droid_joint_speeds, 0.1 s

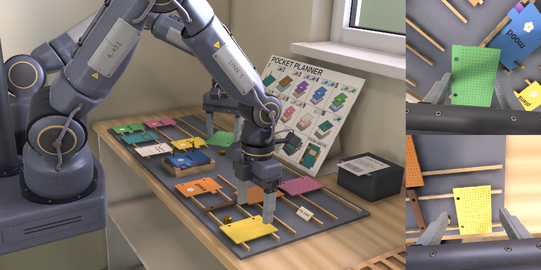R joints 15 29 -10 106 -22 39 -6, 419 -364 68, 0 0 -100, 1 -100 0, 83. L joints -11 63 27 70 -45 69 -92, 544 -23 100, 0 0 -100, -61 79 0, 69. Torso joints 480. Base. Camera -88 -1059 552, 45 82 -35, 88 -48 1

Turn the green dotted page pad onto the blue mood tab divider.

[0.00, 0.00, 0.00, 0.00, 0.00, 0.00, 0.00, 0.25, -0.08, -0.08, -0.13, 0.10, 0.10, -0.07, 0.67, 0.44, 0.000, 0.000, 0.000, 0.00]
